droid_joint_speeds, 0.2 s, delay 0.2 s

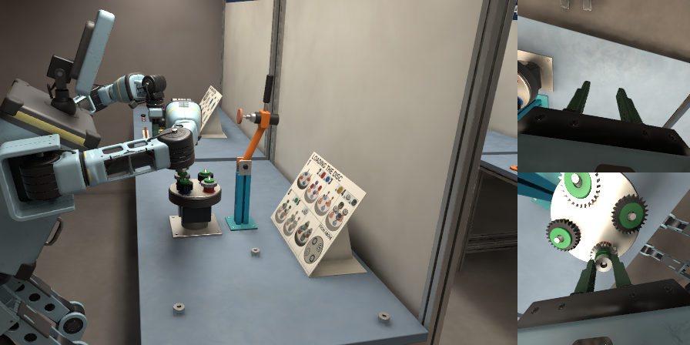R joints 126 2 -82 80 -84 98 135, 487 63 213, 1 1 -100, -83 -56 -2, 29. L joints 132 63 -82 112 -76 106 -137, 445 327 254, 0 -1 -100, 13 99 -1, 48. Torso joints 390. Base. Camera 118 -1413 719, 39 86 -32, 92 -39 6

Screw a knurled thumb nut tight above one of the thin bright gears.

[0.03, -0.01, -0.04, -0.01, 0.03, -0.02, 1.24, 0.78, 0.00, 0.00, 0.00, 0.00, 0.00, 0.00, 0.00, 0.56, 0.000, 0.000, 0.000, 0.00]
